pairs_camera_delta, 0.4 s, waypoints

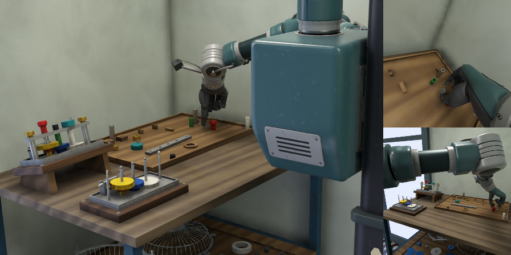R 39 -26 1863, -11 94 31, 14 -30 94, 13, tips 16 27 125, 15 67 125, 6 43 74, -10 40 66, -21 39 60. Camera 518, -3 -96 -27

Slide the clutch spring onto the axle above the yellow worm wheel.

position x=-1 y=+9 z=+3 rotation rx=+0.2 ry=+4.2 rz=+1.0 grip=-1 thumb thumb_x=+0 thumb_y=+0 thumb_z=+0 index index_x=+0 index_y=+0 index_z=+0 middle middle_x=+0 middle_y=+0 middle_z=+0 little little_x=+0 little_y=+0 little_z=+0
